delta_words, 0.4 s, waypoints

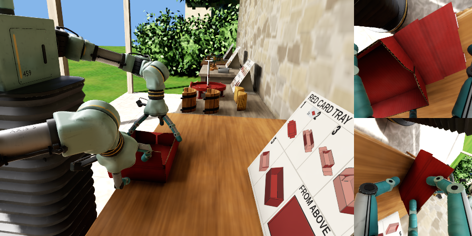R -120 321 581, 10 70 71, 10 -71 69, 65, tips 0 -40 146, 35 20 147, -35 20 147. L -74 370 895, 0 100 -2, 13 2 99, 142, tips 0 109 127, 95 -55 129, -96 -55 129. Base. Camera 1187, 0 31 95, 100 -1 0

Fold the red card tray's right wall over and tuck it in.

R right 8 down 3 away 59 tipnear 2 open 1t500500500i500500500m500500500 L left 1 down 1 tipaway 0t500500500i497500502m503500502 B500500500
